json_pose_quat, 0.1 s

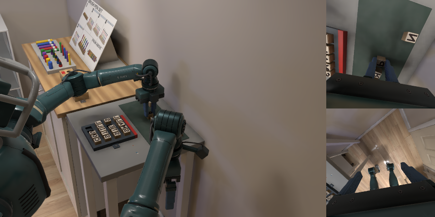R 478 -65 169, 0 0 -100, 0 -100 0, 110. L 498 481 27, 0 0 -100, 92 39 0, 23. Base. Camera 359 -667 837, 14 82 -56, 99 -14 3
{"right": {"position": [0.478, -0.065, 0.169], "rotation": [0.000, -1.000, 0.000, 0.000], "gripper": 0.110}, "left": {"position": [0.498, 0.481, 0.027], "rotation": [0.001, 0.554, 0.832, 0.000], "gripper": 0.023}, "base": [0.000, 0.000, 0.000]}

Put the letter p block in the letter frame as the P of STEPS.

{"left": {"position": [0.499, 0.480, 0.043], "gripper": 0.014}}
